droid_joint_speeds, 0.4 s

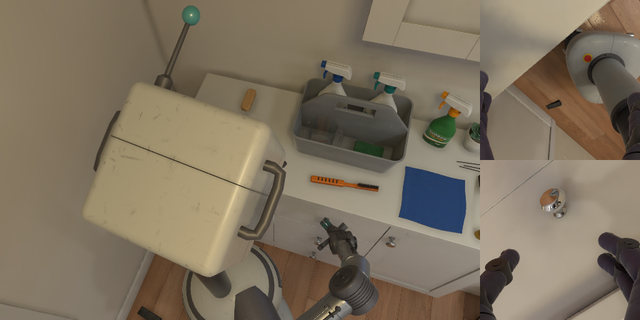R joints 112 -6 35 89 -58 -8 -38, 370 65 758, 23 47 -85, -36 85 37, 50, tips 0 -32 97, 8 29 97, -8 29 97. L joints 169 45 2 134 120 53 -51, 236 254 865, 0 0 -100, 0 -100 0, 83, tips 0 50 96, 8 -49 97, -8 -49 97. Torso joints 214. Camera 15 -192 1973, 15 45 -88, 90 -44 -7

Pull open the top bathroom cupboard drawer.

[-0.22, -0.14, -0.61, 0.11, -0.01, 1.28, -0.32, 0.35, 0.000, 0.005, 0.000, 0.000, 0.000, 0.000, 0.000, 0.000, 0.000, 0.00, 0.00, 0.00, 0.00, 0.00, 0.00, 0.00, 0.00, 0.000, 0.000, 0.000, 0.000, 0.000, 0.000, 0.000, 0.000, 0.000, 0.000]
